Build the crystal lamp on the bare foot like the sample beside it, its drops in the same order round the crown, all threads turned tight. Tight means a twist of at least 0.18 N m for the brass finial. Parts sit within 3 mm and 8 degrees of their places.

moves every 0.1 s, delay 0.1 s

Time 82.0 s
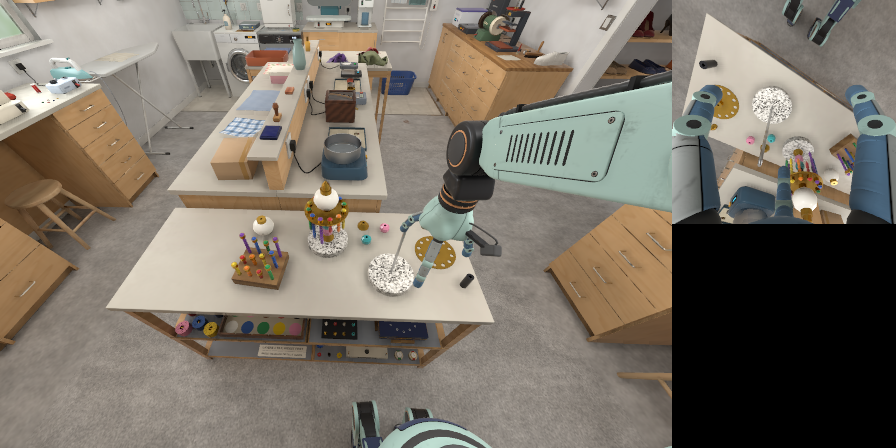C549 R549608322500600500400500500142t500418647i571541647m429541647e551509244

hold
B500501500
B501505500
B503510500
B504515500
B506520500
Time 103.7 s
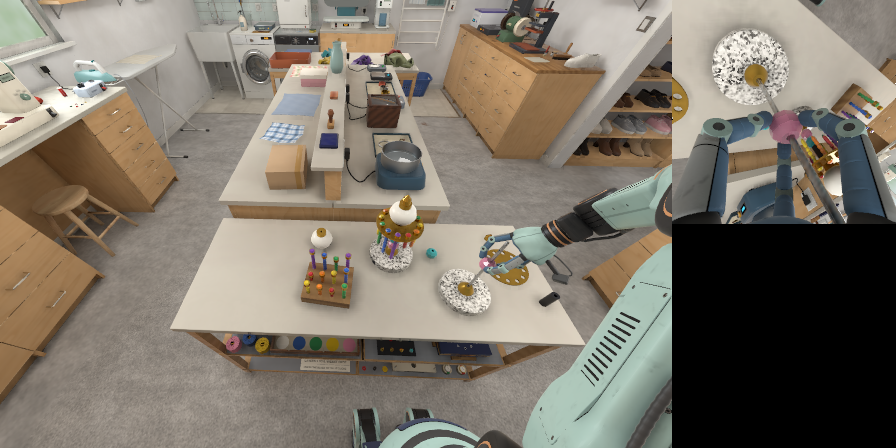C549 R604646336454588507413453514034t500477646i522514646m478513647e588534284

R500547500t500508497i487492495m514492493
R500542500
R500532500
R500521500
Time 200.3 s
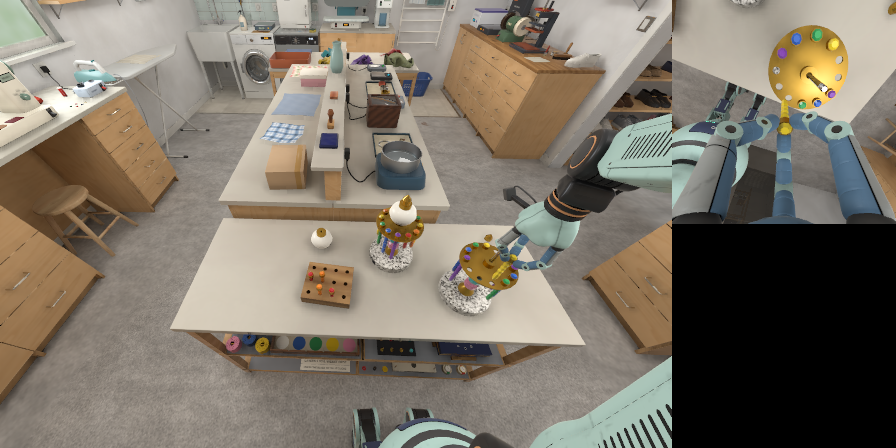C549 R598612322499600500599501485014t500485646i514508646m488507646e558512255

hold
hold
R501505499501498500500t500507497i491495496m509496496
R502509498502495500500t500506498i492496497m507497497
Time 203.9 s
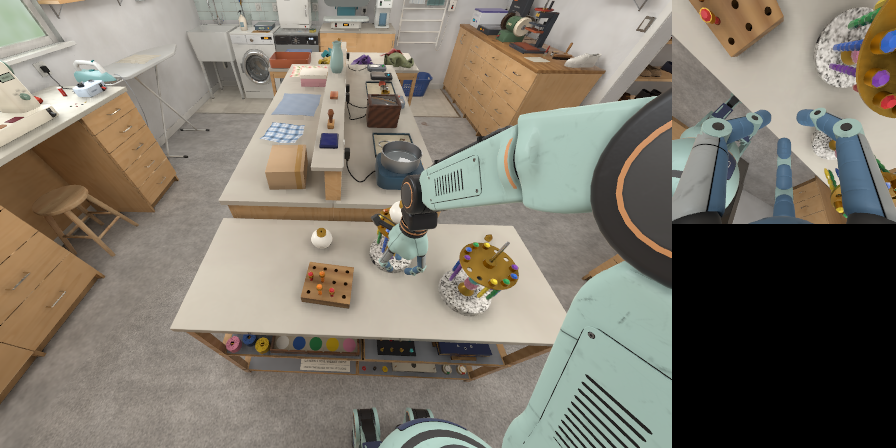C549 R534638333500600501593500537035t500475647i522513647m478513647e546517270

R449519510500491501500
R449520510500491501500
R449520510500491500500
R449521510500492500500
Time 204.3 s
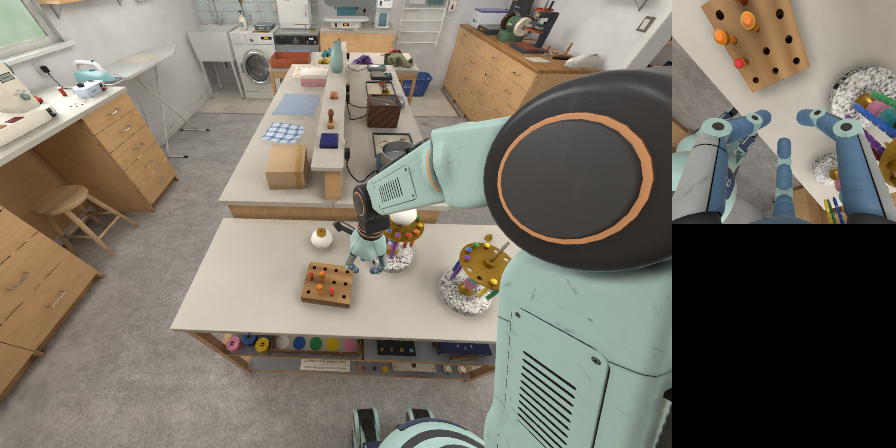C549 R512647337500600500587500549035t500475647i522513647m478513647e536524280

R451521510500492501500
R454522509500492501500
R458522508501492501500
R470518506501494501500
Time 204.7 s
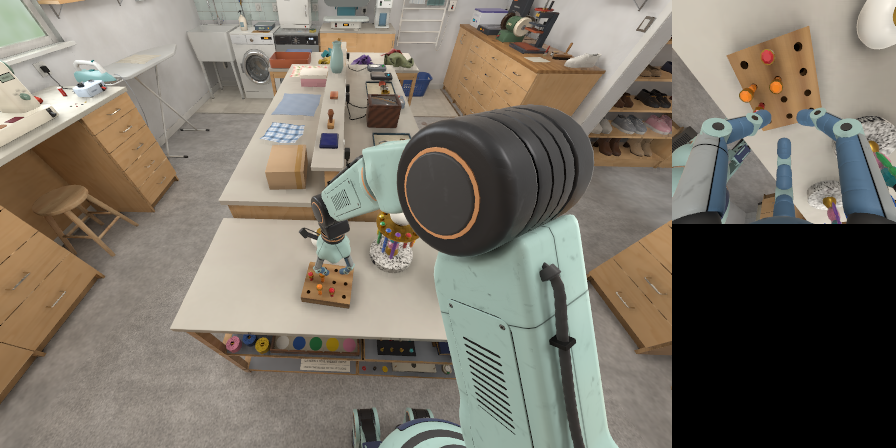C549 R492656341500600500581500559035t500475647i522513647m478513647e525533288

R483514504500496500500
R493508502
hold
hold
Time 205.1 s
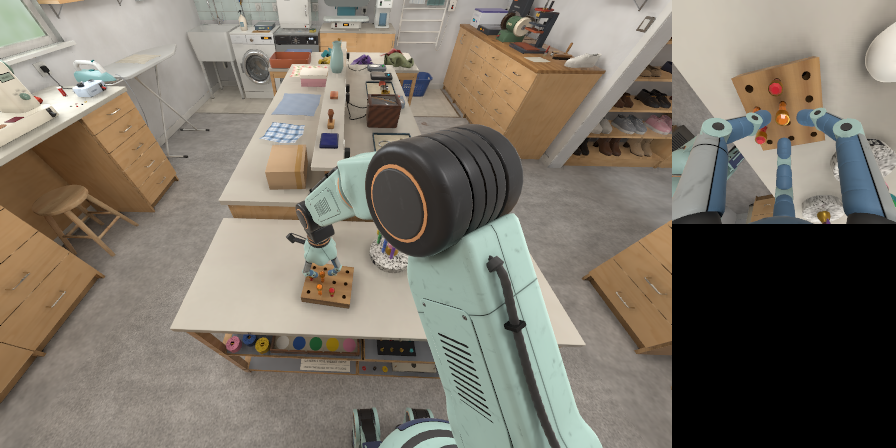C549 R487660342501600500579500562035t500475647i522513647m478513647e521537291

hold
hold
R499505499t500505500i495498500m505497500
R499509499
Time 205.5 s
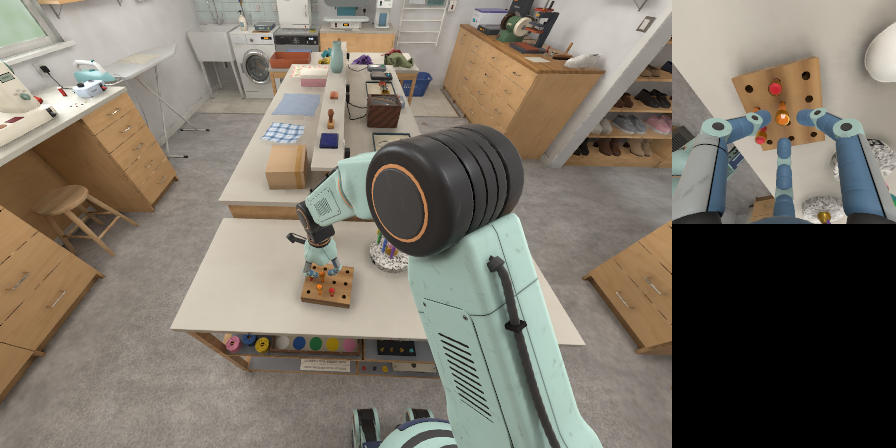C549 R487660342500600500579500562035t500475647i522512647m478513647e522537291

R499511499t500505500i495497500m505497500
R499510500t500505500i495497500m506496499
R499506500t500505500i495497500m505497499
R500503500t500505500i495497500m505497500
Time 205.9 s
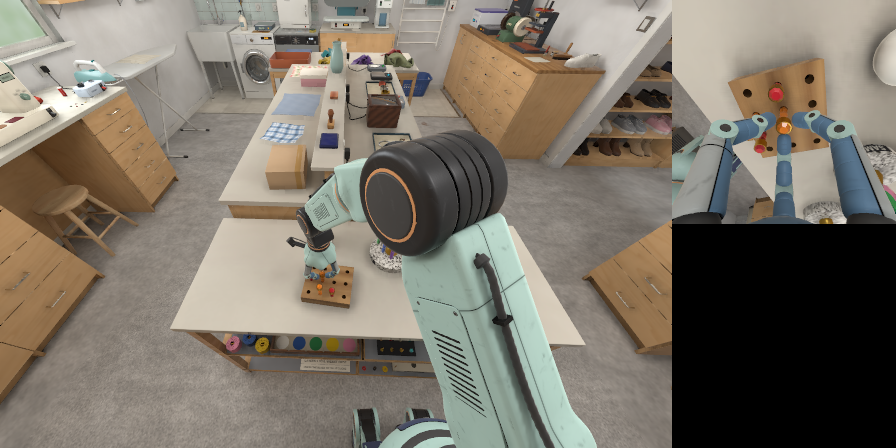C549 R487665342500600500579500562019t500483647i515509647m485509647e520539293

Rt500505500i495497500m504497500
Rt500501499i498499499m501499499
Rt500504497i494496496m505497496
R500499500t500507496i490494494m510495494
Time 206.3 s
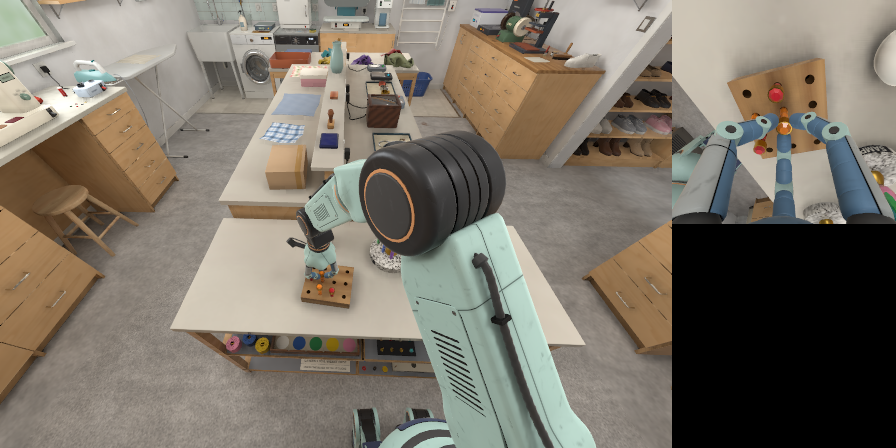C549 R487665342500600500579500562016t500484647i513508647m486508647e520539293

R500491500t500509496i489493494m511494494
R500481500i489494494
R502471500
R506463500500501500500t500507497
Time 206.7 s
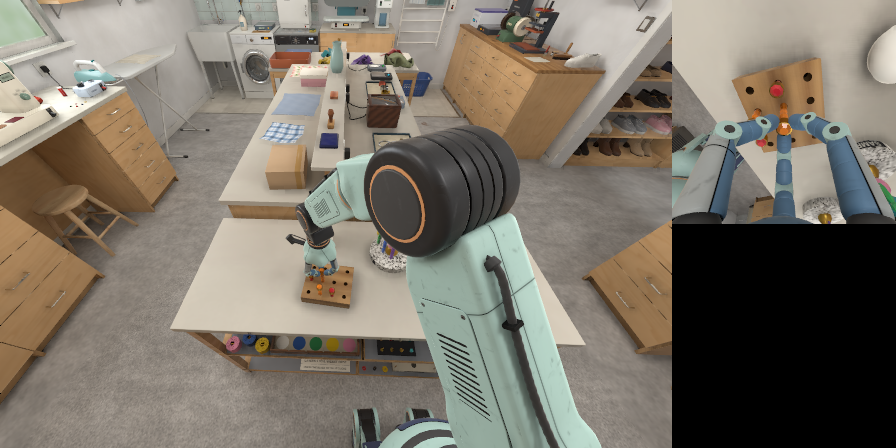C549 R487659342500600500579500562013t500485646i513507646m487508646e521537291

R517461501500502500500
R529462501500502500500
R536464502500503500500
R539465502500503500500
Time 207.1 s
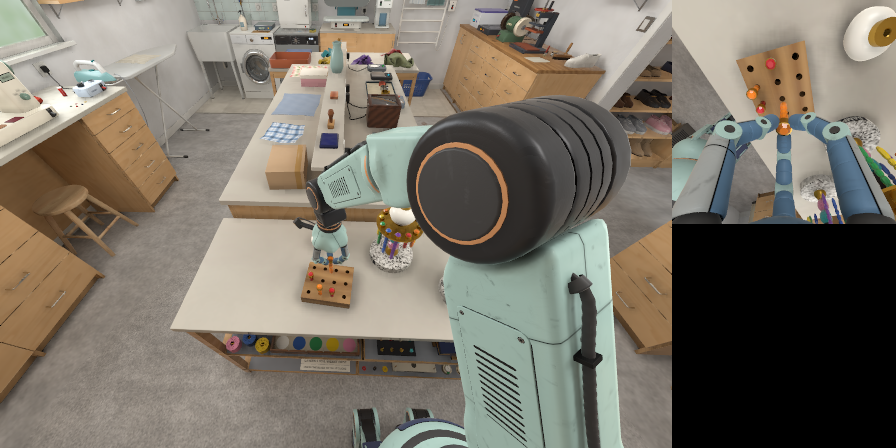C549 R498641342500600501581500559013t500485646i512507646m487507646e531526281

R541468501500503500500
R542471502500503499500
R544474502499503499500
R546477502499502499500
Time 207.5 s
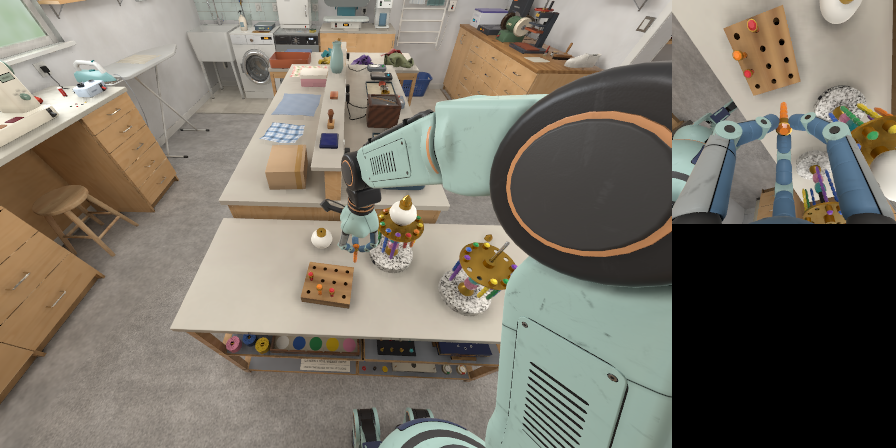C549 R514629343500600501583500556013t500485646i512507646m487507646e539520275

R548480502500502499500
R549483502500503499500
R550485502500503499500
R551487502500503500500
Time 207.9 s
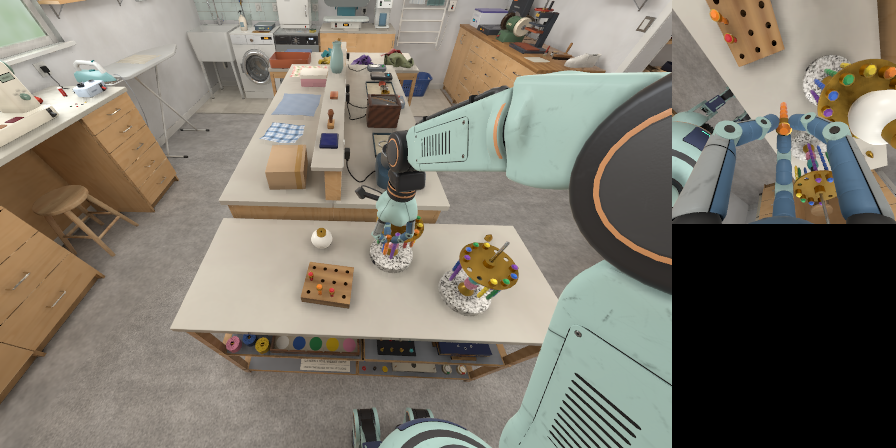C549 R538620344500600500585500552013t500485646i512507646m487507646e548516268

R550489502500503500500
R551491502499503499500
R551492502499503499500
R551493502500503499500
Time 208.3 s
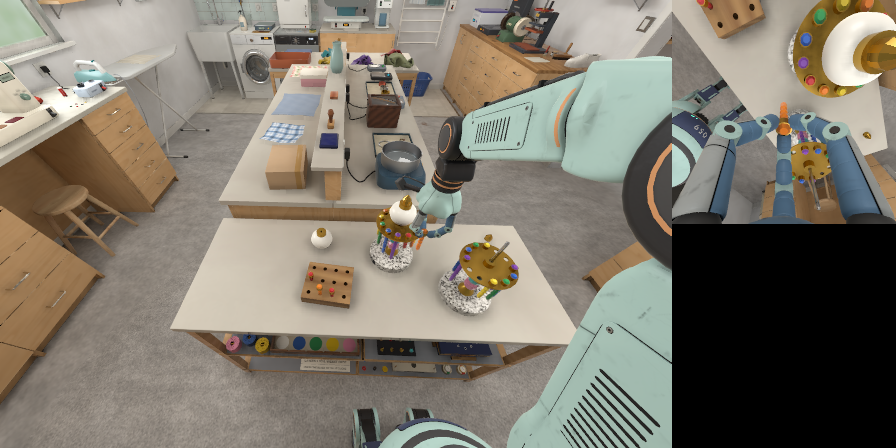C549 R560616345499600500588501548013t500485646i512507646m487507646e553516267

R552493502500503499500
R551494501500502499500
R552496502500502499500
R551496502500503499500
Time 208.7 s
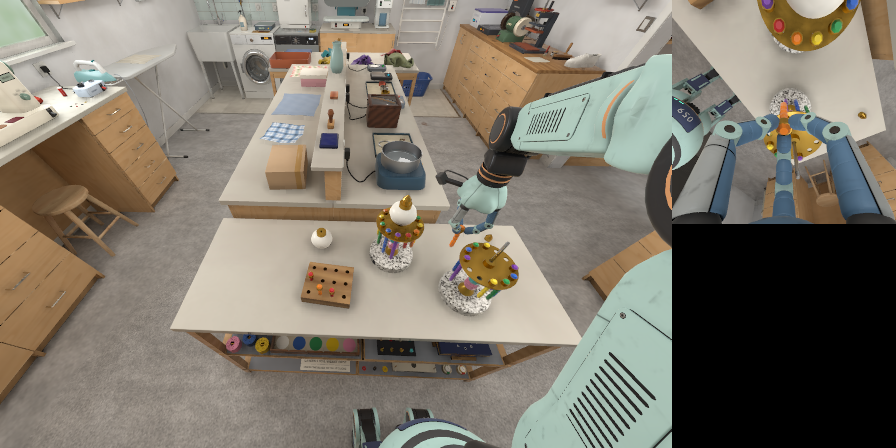C549 R582613346499600500589500545013t500485646i512507646m487507646e559517269

R552497502500503499500
R552499502500503499500
R548502501500503499500
R543504501500502499500
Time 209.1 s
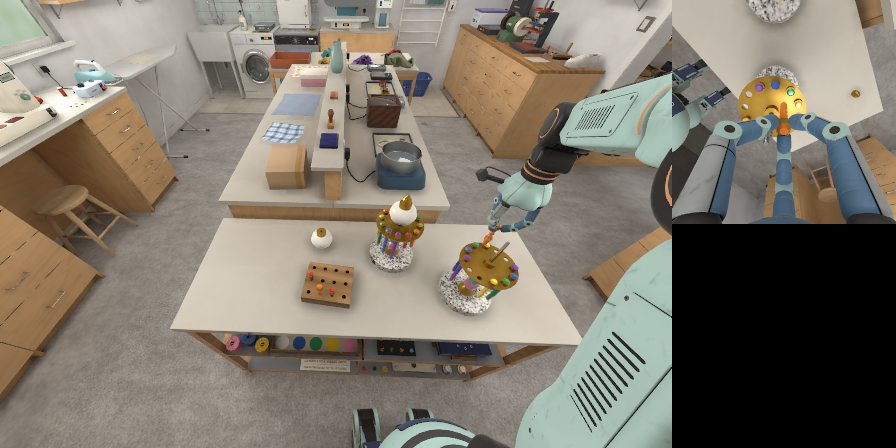C549 R605612347500600500591500541013t500485646i512507646m487507646e567521274

R530507501500502499500
R517509501
R507506500
R502502500
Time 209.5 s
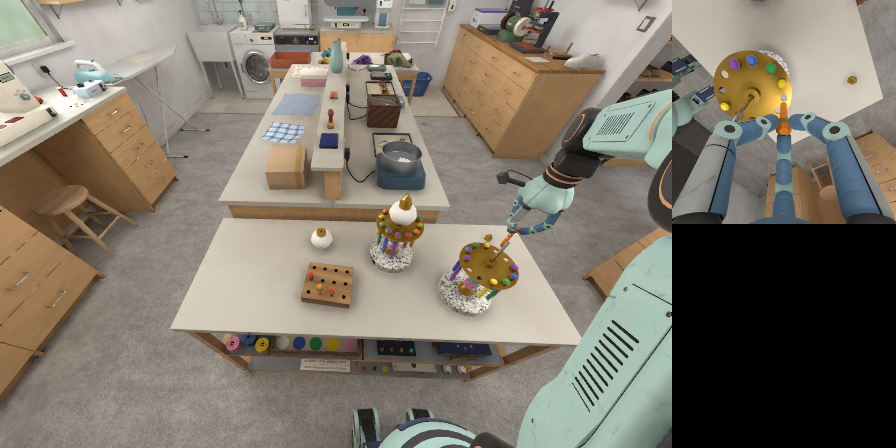C549 R613615347500600500592500539013t500485646i512507646m487507646e571523277

hold
hold
R499508499501500501500t500506498i492495496m508495496
R499516499502500501500t500505498i493496496m507496497
R500517499502500501500t500504498i494496497m506497497
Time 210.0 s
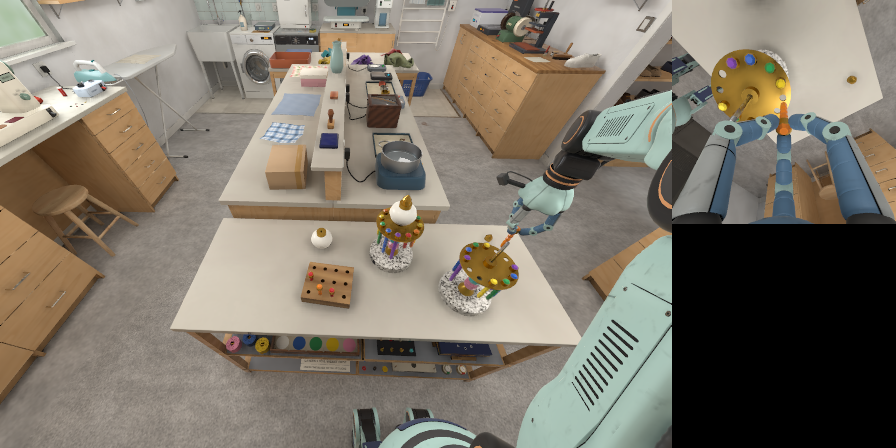C549 R614618347500600501592500539014t500485646i513507646m487507646e572524277

R500515500i495497497m505497497
R500518500t500503499m505497498
R500522500i495497498
R500528500m504498498
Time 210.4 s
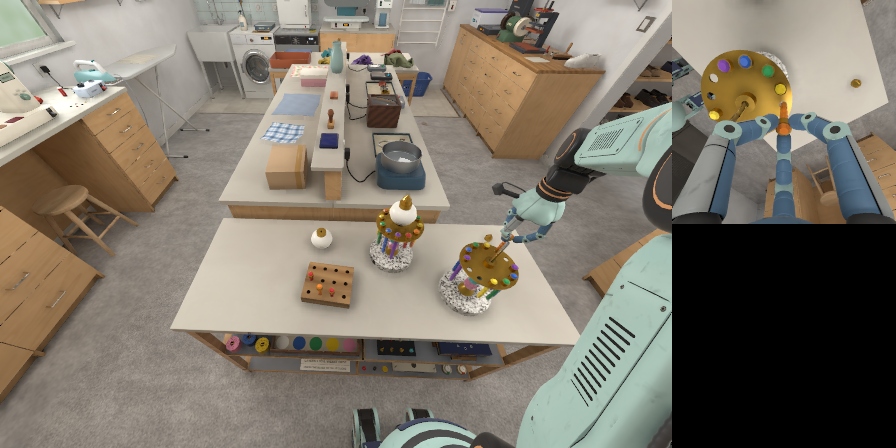C549 R614626347499600502592500539014t500484646i513507646m487507646e574525280

R500531500i496498498
R500525500
R500515500
R500507500
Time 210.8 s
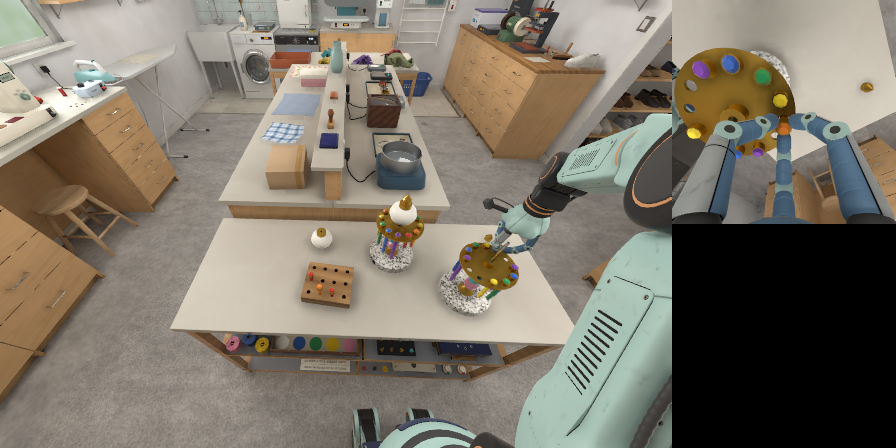C549 R614636347499600502592500539015t500484647i513508647m487508646e575528283

hold
hold
hold
R500496500t500502499i497498499m503498499
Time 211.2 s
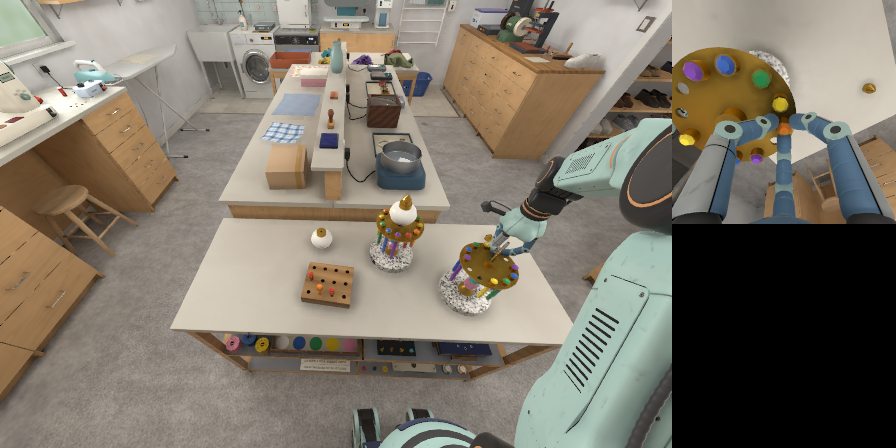C549 R614638347499600502592500539015t500485646i513508646m487508646e576529283

R499490500t500501500i499500500m501499500
R495482501500501500500t500499500i501501500m499501500
R488475503500502500500t500497500i503502500m497502500
R475474508500504500500t500494500i505503500m495503500
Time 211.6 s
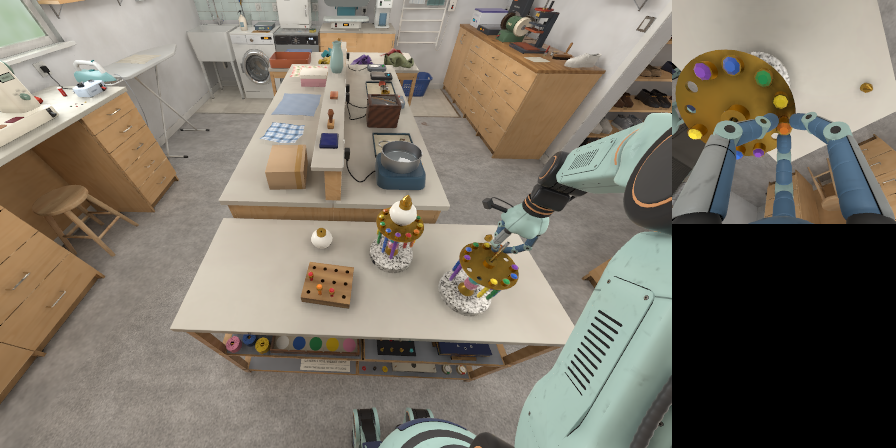C549 R613634347499600502592500539016t500484647i514508647m486508647e574527282

R462477513499505500500t500491500i508504500m492504500
R455481515499506500500t500493500i506503500m494503500
R452483515500506500500
R451485513500506501500t500499500
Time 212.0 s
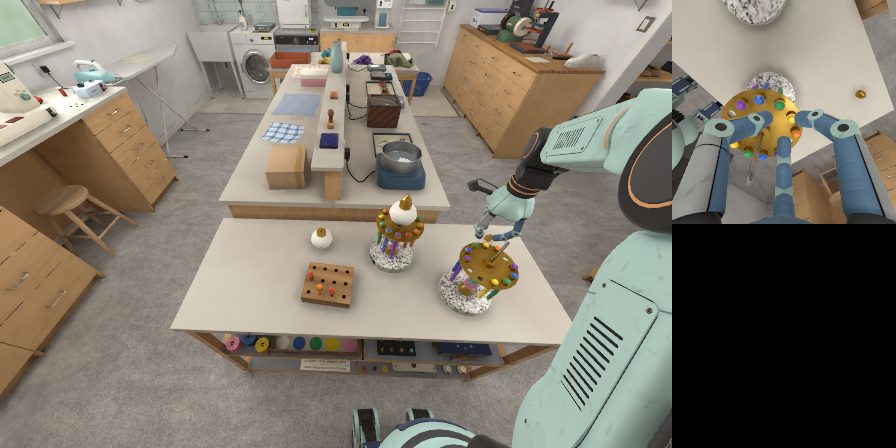C549 R598624352500600502595500532032t500475647i521512647m479512646e567523279

R449486512500506501500
R448489509500506500500
R448490506500506500500
R447491503500506501500
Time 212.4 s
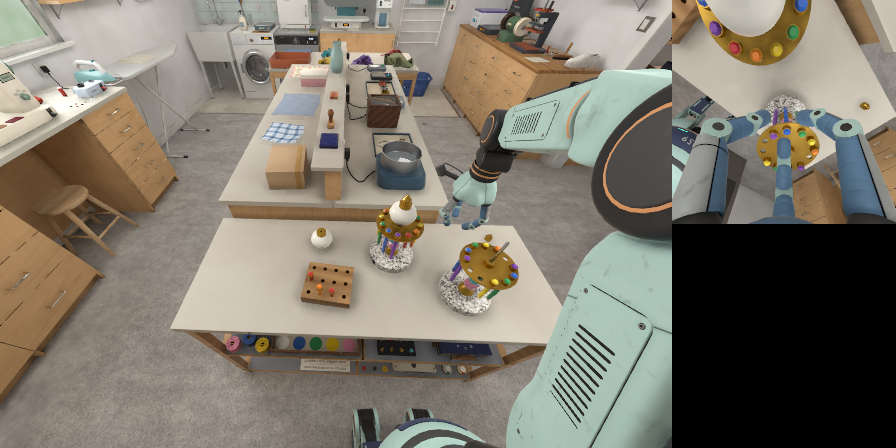C549 R573617357500600502598499522035t500474647i522513647m478513646e557521277

R447493500500506501500
R447495498500506501500
R448496496500506501500
R448499493500506501500
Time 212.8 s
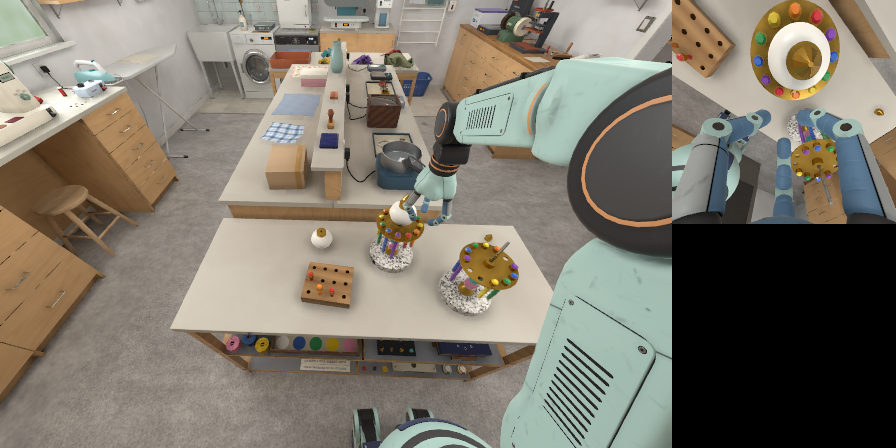C549 R553615357500600502599500514035t500474647i522513647m478513646e552520275

R448503491499506500500
R449509489499506500500
R451515488500506501500
R453520486500506501500
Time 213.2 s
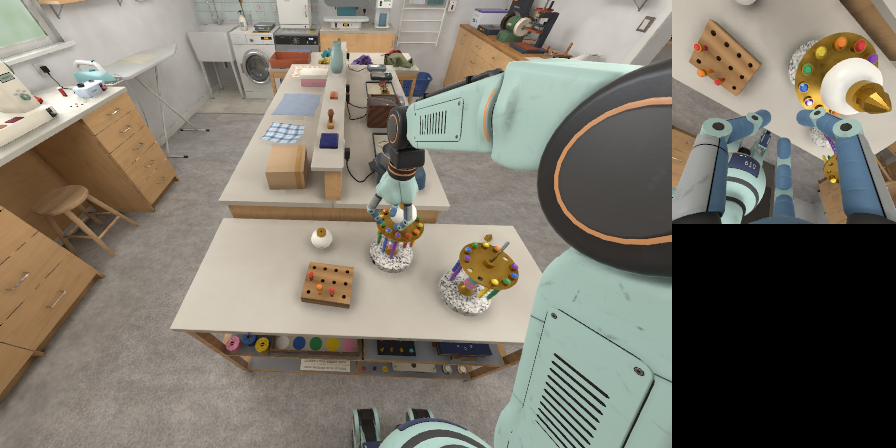C549 R530616353501600501600499505035t500474647i522513647m478513646e545519274

R456524483500506501500
R459529483500506501500
R462533482500506501500
R466535481500506501500
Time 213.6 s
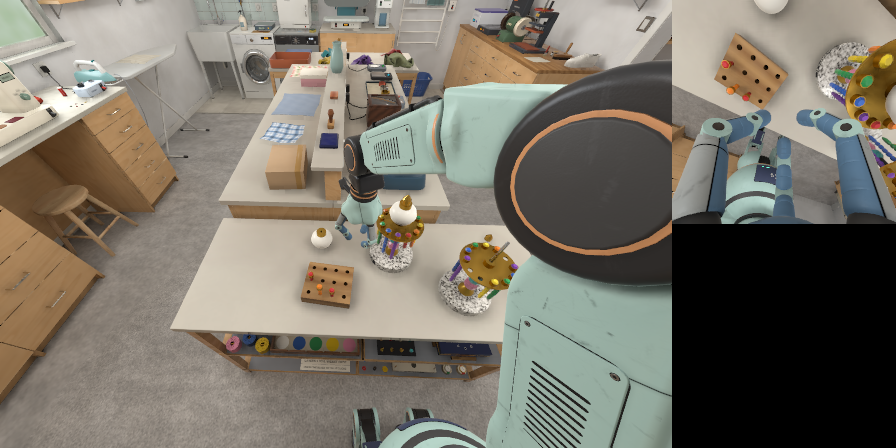C549 R511626346501600501600500496035t500474647i522513647m478513646e539521276

R467537480500506501500
R468538481499506500500
R469539482499506500500
R472539483500506501500
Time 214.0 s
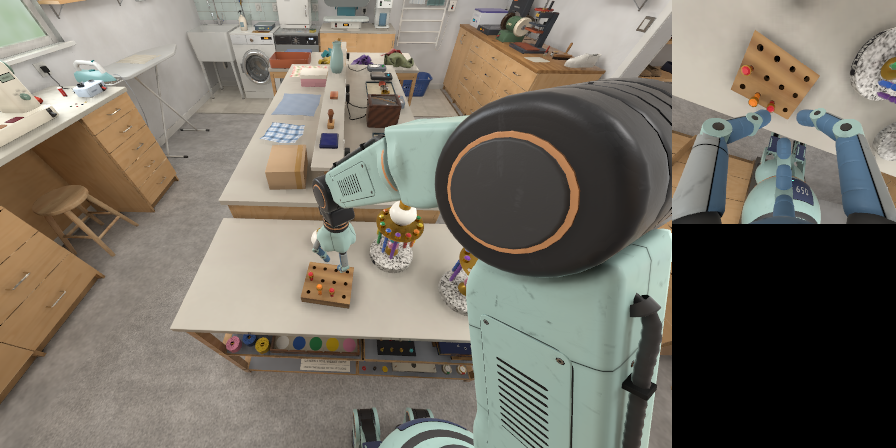C549 R495644337501600500599499485035t500474647i522513647m478513646e528527281

R476535485500505501500
R484528490500504501500
R492519495
R497509498500501500500
